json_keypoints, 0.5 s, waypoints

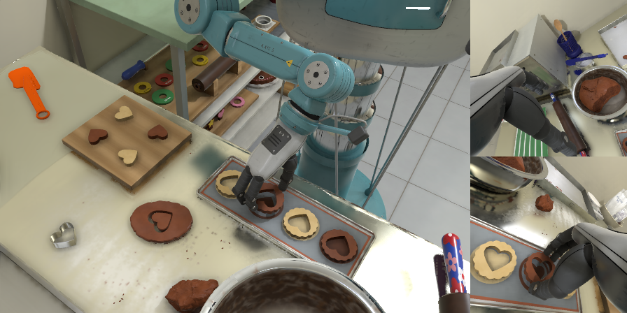R 397 -142 36, 2 1 -100, 72 -69 1, 51, tips 15 11 124, 21 78 125, 4 77 125. L 512 38 407, 0 0 -100, -100 0 0, 96, tips 15 12 123, 21 -106 124, 4 -106 125. Base. Camera 848 -120 640, -65 -12 -75, -21 98 3
{"right": {"points": [395.2, -142.5, 155.7, 371.4, -117.2, 35.5, 422.7, -166.4, 36.0], "thumb": [15.0, 11.4, 124.4], "index": [21.3, 78.2, 125.2], "middle": [3.5, 76.8, 125.2]}, "left": {"points": [512.3, 38.1, 527.1, 454.3, 38.1, 407.1, 570.3, 38.1, 407.1], "thumb": [15.2, 12.0, 123.1], "index": [21.2, -105.7, 124.2], "middle": [4.1, -106.2, 125.3]}, "base": [0.0, 0.0, 0.000]}

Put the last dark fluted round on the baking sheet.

{"right": {"points": [389.1, -150.1, 144.3, 376.2, -124.4, 24.4, 416.9, -163.1, 24.9], "thumb": [16.0, 22.4, 123.6], "index": [20.4, 70.9, 124.5], "middle": [3.7, 72.5, 124.4]}, "left": {"points": [512.3, 38.1, 526.9, 454.3, 38.1, 406.9, 570.3, 38.1, 406.9]}}
